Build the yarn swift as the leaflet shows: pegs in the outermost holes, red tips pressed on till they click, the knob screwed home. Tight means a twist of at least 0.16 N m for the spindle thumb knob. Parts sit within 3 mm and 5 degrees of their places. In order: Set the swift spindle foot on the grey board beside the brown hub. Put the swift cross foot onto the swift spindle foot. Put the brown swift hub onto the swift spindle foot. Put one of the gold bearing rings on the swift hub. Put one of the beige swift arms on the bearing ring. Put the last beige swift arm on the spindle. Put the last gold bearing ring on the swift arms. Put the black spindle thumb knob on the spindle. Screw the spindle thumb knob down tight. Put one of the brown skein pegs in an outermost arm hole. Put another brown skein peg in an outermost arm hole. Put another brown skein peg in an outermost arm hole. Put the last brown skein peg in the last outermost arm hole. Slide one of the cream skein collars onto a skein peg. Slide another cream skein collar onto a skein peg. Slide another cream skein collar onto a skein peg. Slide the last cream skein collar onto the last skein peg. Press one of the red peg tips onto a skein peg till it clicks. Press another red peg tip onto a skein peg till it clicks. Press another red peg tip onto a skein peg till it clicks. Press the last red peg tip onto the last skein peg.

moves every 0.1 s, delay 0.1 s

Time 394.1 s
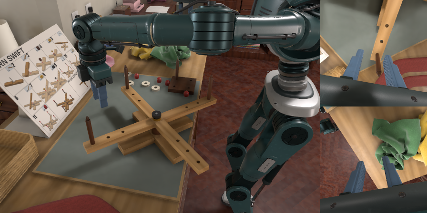C537 R529602561500600500411500545034e596558593 L457611404500600499554499416039e523544370

L531507553
L530507553
L530508554
L531508554e490496526
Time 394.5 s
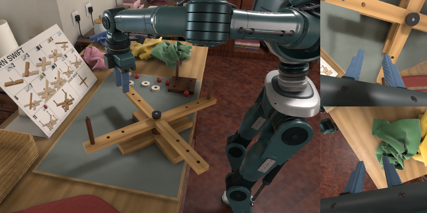C537 R529602561500600500411500545034e596558593 L470614427499600499555500416036e521542375

L531507553e490495530
L531507553501501499500e491497531
L530507554e491500535
L530507554e492501538
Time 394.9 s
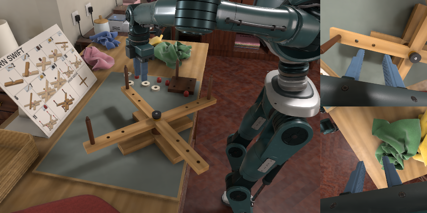C537 R529602561500600501411500545034e596558593 L484617450500600499554500416036e517540387

L530507553e494501541
L531507553
L531507553
L530507554
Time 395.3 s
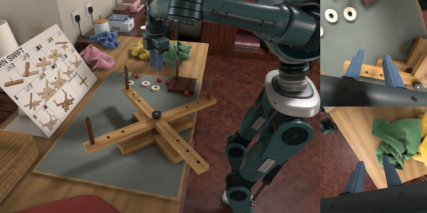C537 R529602561500600501411500545034e596558593 L497620473500600500554500416036e515541405

L530508553500501500500
L531507553
L530507551
L525507543501500500500
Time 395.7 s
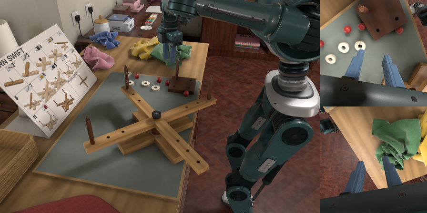C537 R529602561500600501411500545034e596558593 L510623496501600499553499415036e516544426

L518506533e511506530
L510503518e507502517
Le502500504
hold
